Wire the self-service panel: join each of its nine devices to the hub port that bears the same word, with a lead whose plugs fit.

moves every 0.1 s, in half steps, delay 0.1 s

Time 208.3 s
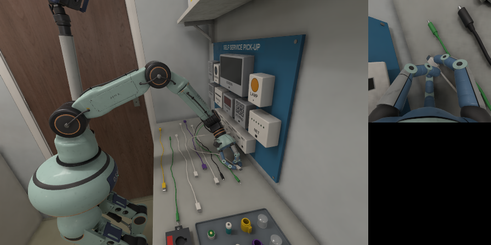C525 R546628404537567435466574558019t500515626i516509646m483509646e467523426

Rt500501497i501501500
Rm500502501
Rm500503501
Ri493497500m508499500
Rt500500501i494497500m508499500
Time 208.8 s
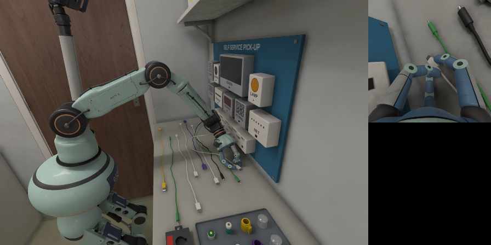C525 R546628405537567435466574558020t500516623i516509646m483509647e467523427

Rm508499500
Rt500499502i493497499m509499499
Rt500499502i490497497m510498497
Rt500500501i487497495m510498496
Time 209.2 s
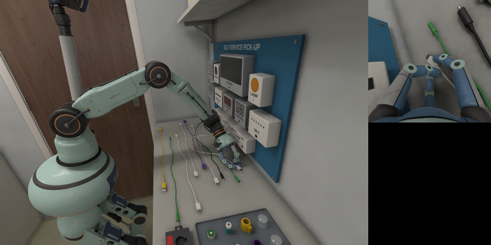C525 R546628405537567436466574558015t500516625i515507648m488507648e467523427

Rt500501497i484498493m509500495
Ri484499493m507502496
Ri483501493m506504497
hold
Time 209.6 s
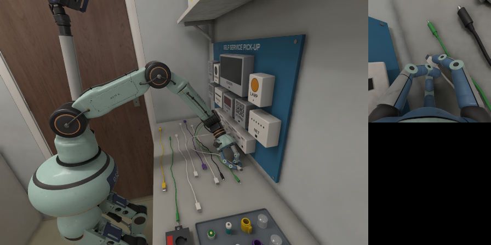C525 R546629404537567435466574558015t500517622i513507648m486507648e467523426

hold
hold
R500500502
R500496500500498500500
